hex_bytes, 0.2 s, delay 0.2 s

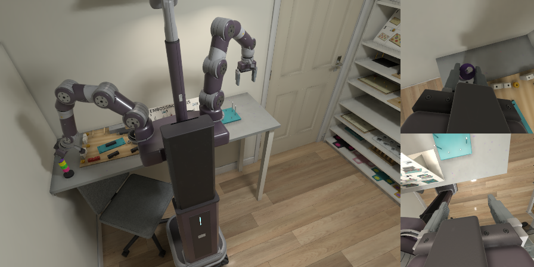R 232 707 1295, 0 100 0, 94 0 34, 94. L -846 946 953, -64 77 7, 11 0 99, 34. Base. Camera 1094, -3 65 76, 100 5 0

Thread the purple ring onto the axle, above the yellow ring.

8008008008008008000007F57F8803800800800BD5800800800
